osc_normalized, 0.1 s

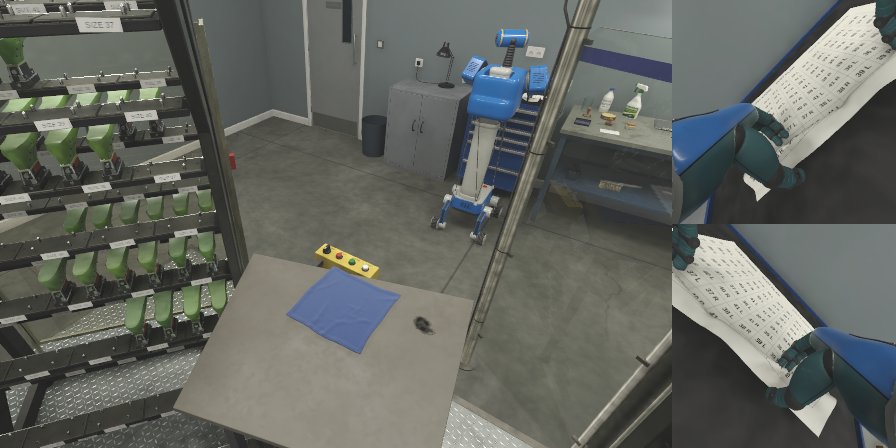R 685 -121 60, 0 0 -100, 100 -1 0, 37, tips 15 22 124, 21 71 125, 4 76 125. L 687 98 61, 0 0 -100, -100 1 0, 52, tips 15 -14 124, 21 -83 126, 4 -79 126. Base. Camera -2975 -603 1116, 66 46 -59, 57 -82 0

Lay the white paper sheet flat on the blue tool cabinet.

[-0.007, -0.002, 0.082, 0.000, 0.000, 0.000, 0.17, -0.001, -0.019, 0.003, 0.000, 0.016, -0.001, 0.000, 0.000, 0.000, -0.007, 0.003, 0.084, 0.000, 0.000, 0.000, -0.03, 0.000, -0.006, 0.000, 0.000, 0.014, 0.000, 0.000, 0.000, 0.000, 0.000, 0.000, 0.000]
